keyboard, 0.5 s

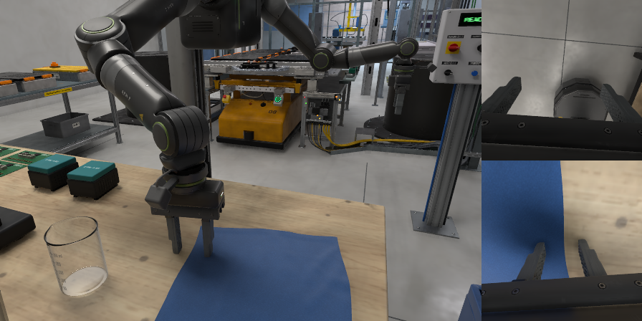R -90 347 453, 0 100 0, -98 0 18, 45. L 577 283 1173, 0 100 0, -37 0 -93, 110. Camera 361, -1 38 92, 100 2 0

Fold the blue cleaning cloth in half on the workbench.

R> s1 x45
